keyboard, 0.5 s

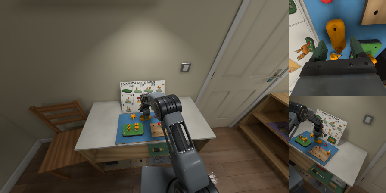R 7 691 545, 1 100 0, 22 -1 -97, 66. Base. Camera 761, 0 66 75, 100 0 0

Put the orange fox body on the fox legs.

> a1 f32
